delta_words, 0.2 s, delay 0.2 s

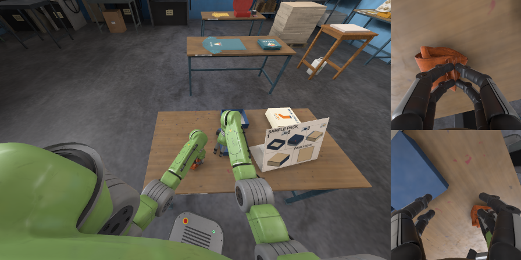R 161 689 399, 0 100 0, -54 0 -84, 90, tips 18 -53 147, 18 53 147, -18 53 147, -18 -53 147. L 13 789 363, 0 100 0, 94 0 -33, 0, tips 19 5 148, 18 -11 147, -18 -8 147, -18 7 147. Base. Camera 840, 0 79 61, 100 0 0

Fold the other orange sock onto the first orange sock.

R down 1 near 1 tipaway 0 open 1t500500500i500500500m500500500r500500500 L right 6 down 7 away 5 ccw 1t500472482i500539475m500538474r500463474 B500500500
